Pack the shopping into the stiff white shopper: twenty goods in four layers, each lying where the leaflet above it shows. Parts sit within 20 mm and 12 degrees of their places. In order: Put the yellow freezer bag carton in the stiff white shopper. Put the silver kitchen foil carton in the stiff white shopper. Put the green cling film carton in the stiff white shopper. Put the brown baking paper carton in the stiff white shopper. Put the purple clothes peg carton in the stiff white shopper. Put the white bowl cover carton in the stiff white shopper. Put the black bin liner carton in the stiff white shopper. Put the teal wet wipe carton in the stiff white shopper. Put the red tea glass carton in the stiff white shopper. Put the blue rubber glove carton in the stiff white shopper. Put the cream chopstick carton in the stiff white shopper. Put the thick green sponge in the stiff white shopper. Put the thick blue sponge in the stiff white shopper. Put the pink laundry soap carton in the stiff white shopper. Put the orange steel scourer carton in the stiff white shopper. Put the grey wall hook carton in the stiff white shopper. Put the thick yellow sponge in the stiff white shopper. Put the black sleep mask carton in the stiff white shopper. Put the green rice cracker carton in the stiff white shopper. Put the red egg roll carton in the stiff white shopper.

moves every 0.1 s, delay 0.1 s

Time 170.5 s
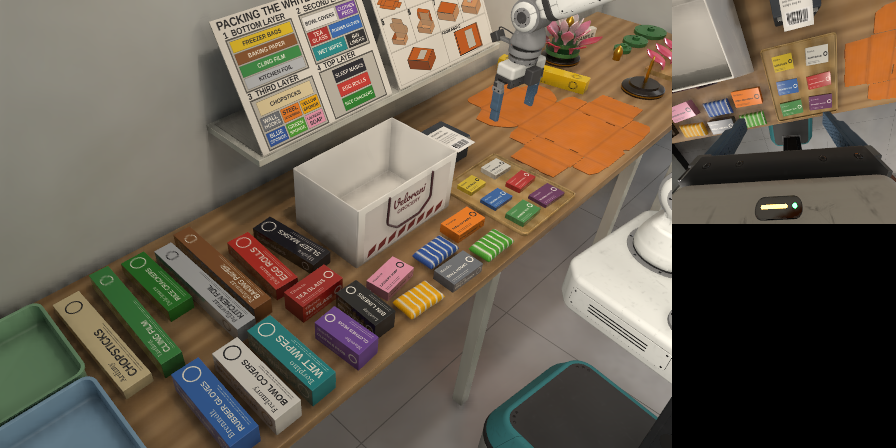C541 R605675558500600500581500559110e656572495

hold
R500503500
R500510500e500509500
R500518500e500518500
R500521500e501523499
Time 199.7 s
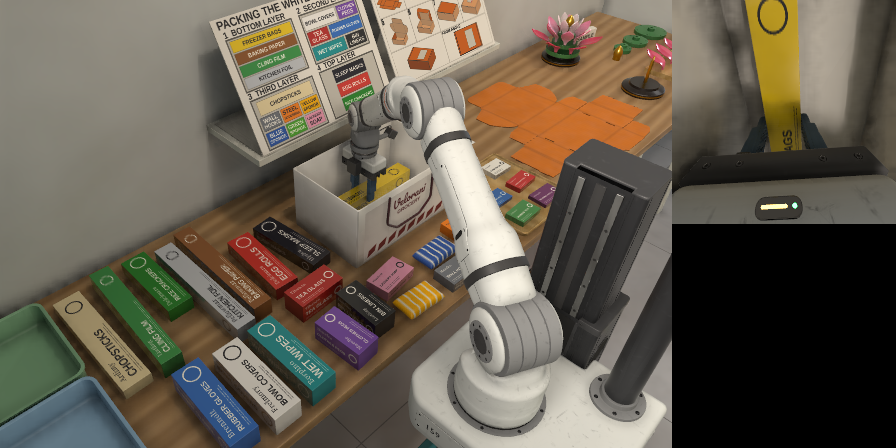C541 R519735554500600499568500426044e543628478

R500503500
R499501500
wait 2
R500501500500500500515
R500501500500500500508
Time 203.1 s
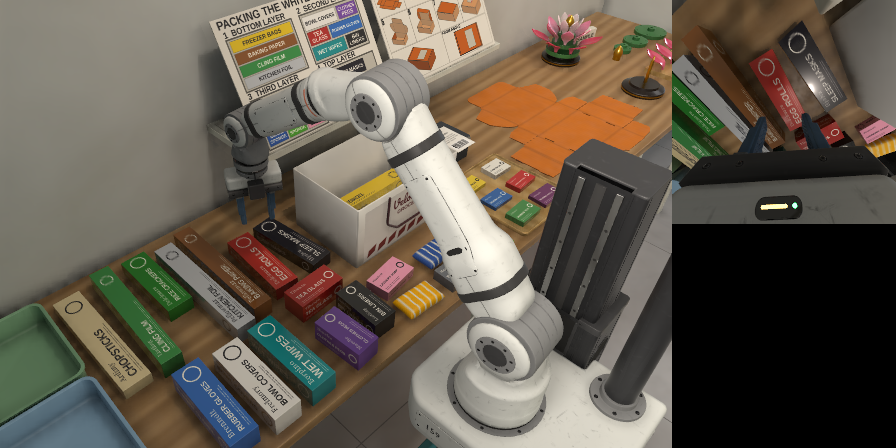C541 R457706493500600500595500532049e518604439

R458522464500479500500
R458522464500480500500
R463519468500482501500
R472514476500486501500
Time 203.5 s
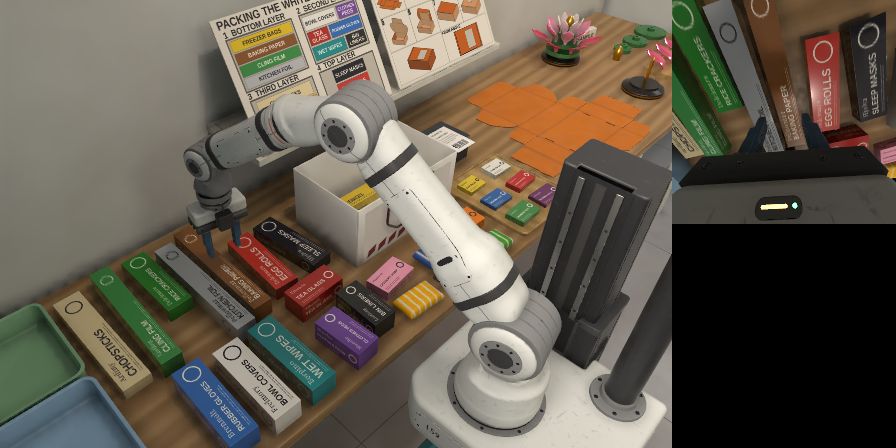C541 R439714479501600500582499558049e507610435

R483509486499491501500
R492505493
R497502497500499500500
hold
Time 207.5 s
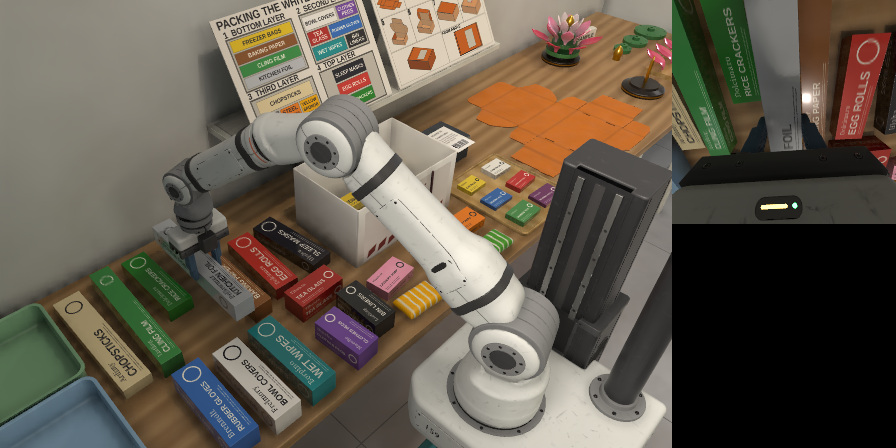C541 R433719471500600500575500566045e503612431

R531469494500520500500
R532469494500520500500
R532469494500520500500
R533468495500520499500
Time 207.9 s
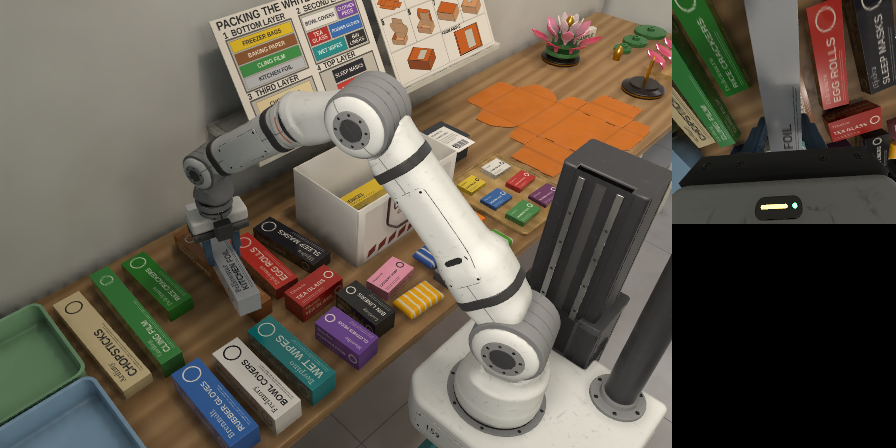C541 R445708468499600500590501544045e514601427

R533469497500520499500
R533471500500520500500
R535476508500520500500
R538480517500520500500
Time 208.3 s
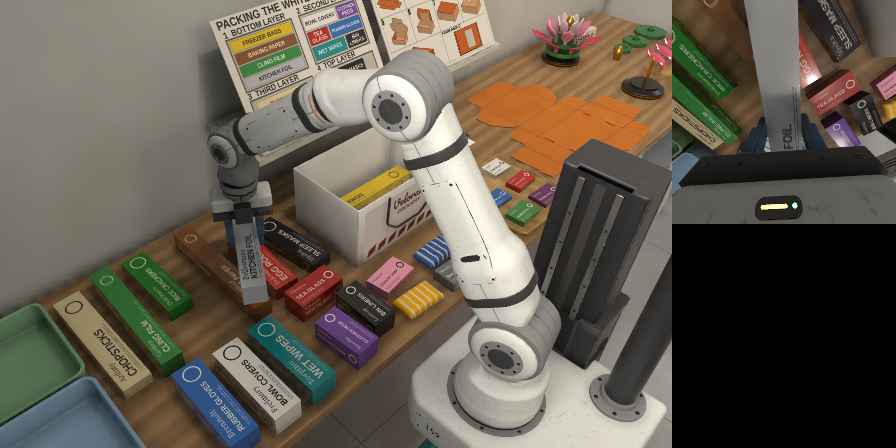C541 R460694467499600500599501514045e530590422

R539485528500519499500
R540490536500519499500
R539495543500517500500
R537498546500516500500
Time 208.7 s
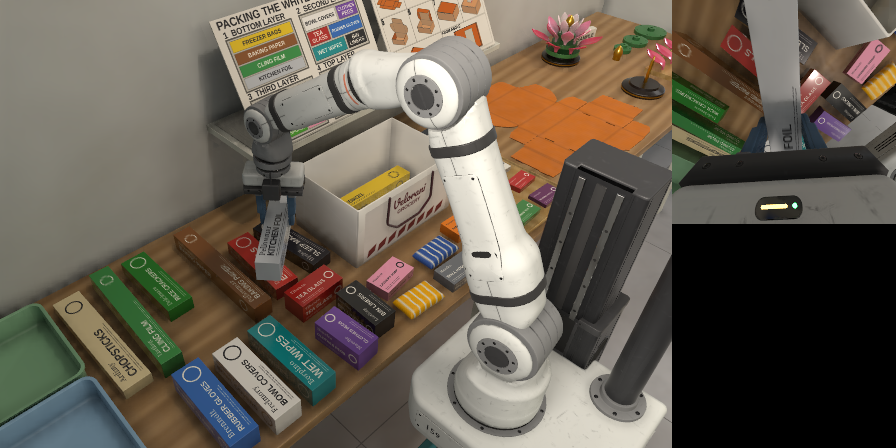C541 R474689477500600500599500490045e536587423

R536499547500515500500
R536500546500515499500
R536500546501515499500
R536500547501515499500
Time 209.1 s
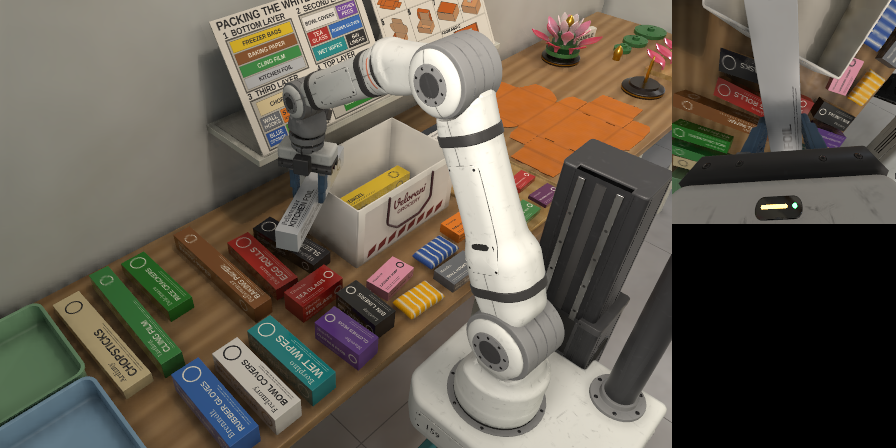C541 R489689496499600499595500468045e541588431

R536500547501515500500
R536499547501515500500
R536499546500515500500
R536499546500515499500
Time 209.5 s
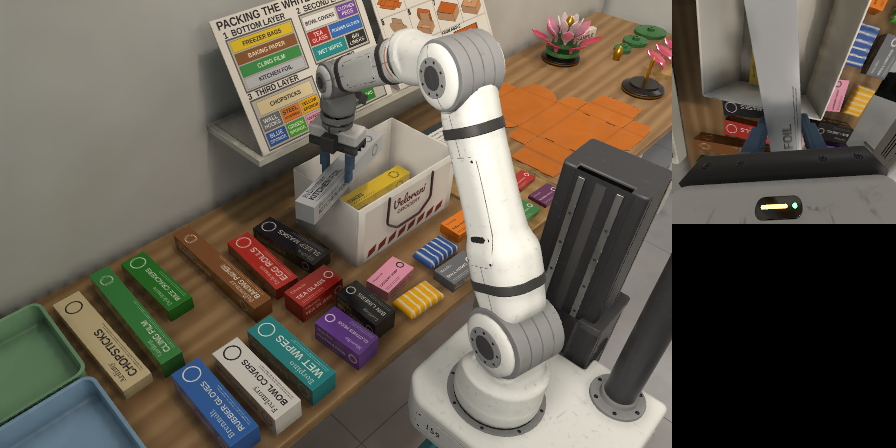C541 R504689514499600500586500449045e545592440

R536500546501515499500
R534500544501515500500
R527500535501512500500
R518500524500508500500
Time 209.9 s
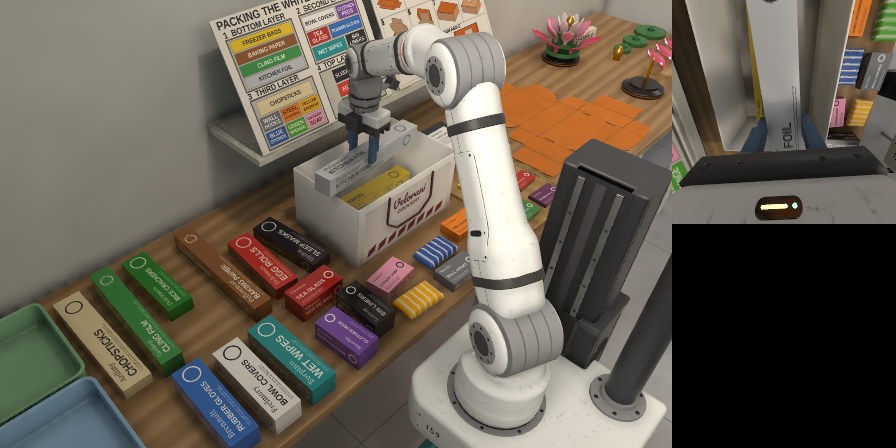C541 R518689533500600500573500432045e549597451

R509499513
R504499505501502500500
R502499502
hold
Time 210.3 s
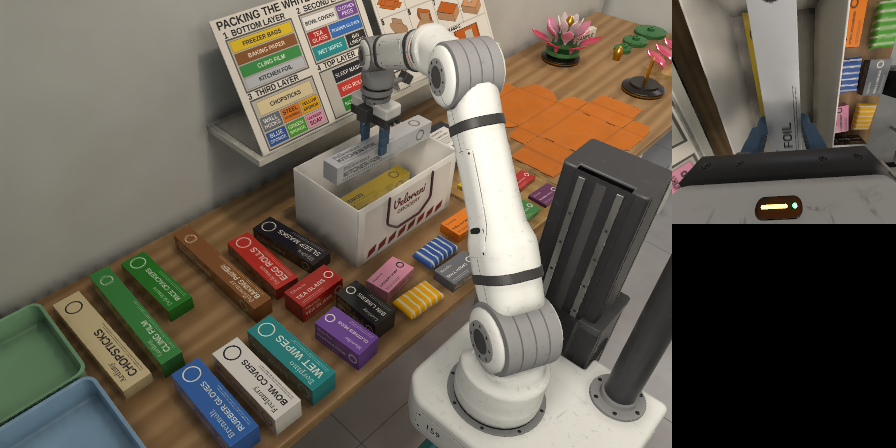C541 R524689540500600500568500426045e550600456

hold
hold
R500509500501499498500
R500520500502499497500
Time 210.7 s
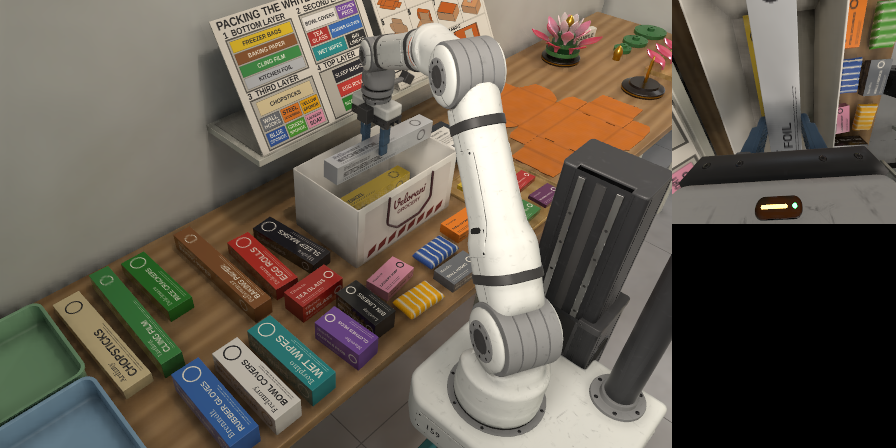C541 R524689540500600500567501426045e550600456

R500536500
R500547500501500499500
R501555499
R500555499
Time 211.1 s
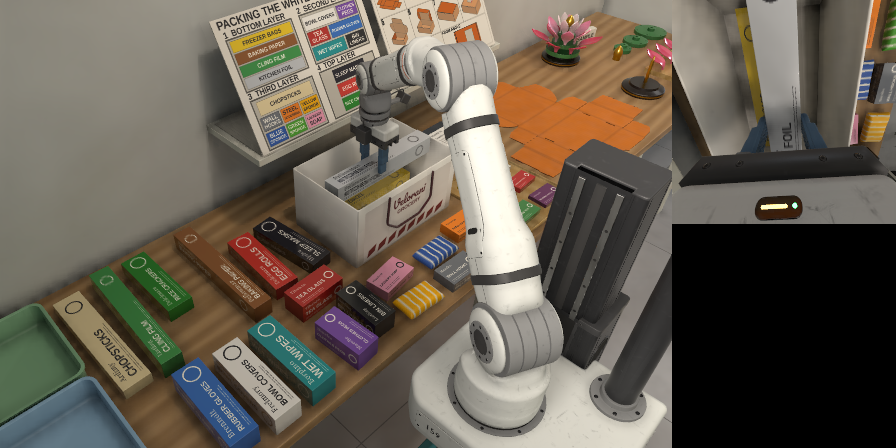C541 R524705540502600502568500427045e548603459

R500552499
R500547500
R498536502
R495524504
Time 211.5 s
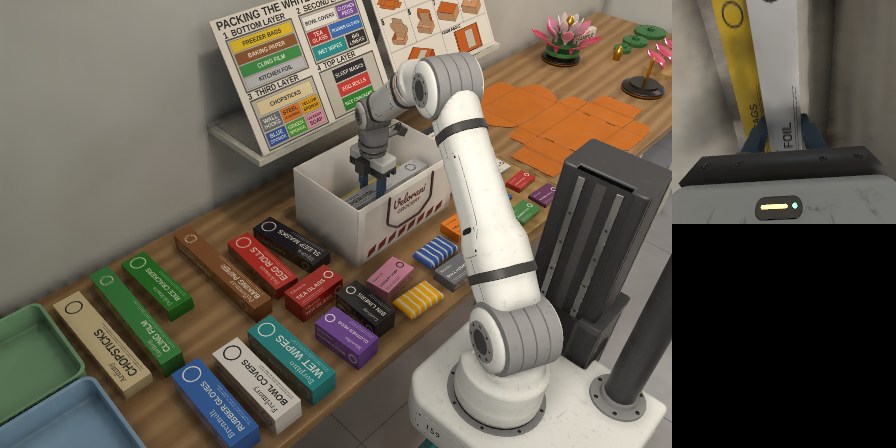C541 R524725540502600502568500427045e546611466

R489512511
R484504517
R482500520
R484499517
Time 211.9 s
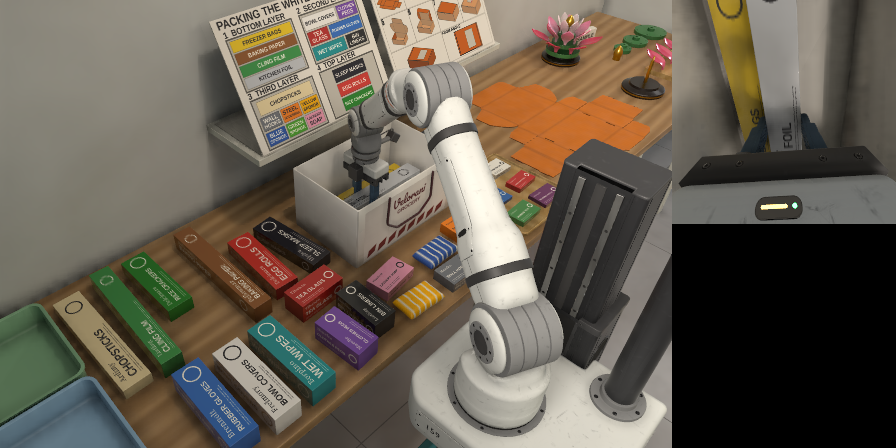C541 R519730545502600502568500427045e543618471

R489499511
hold
R505499495
R514499485
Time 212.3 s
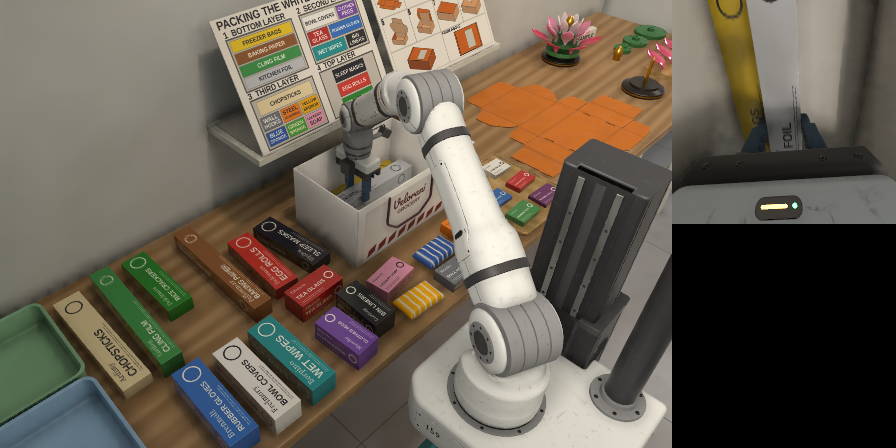C541 R516730549502600502568500427045e541622473

R524501475
R529504469
R527508470
R522510475
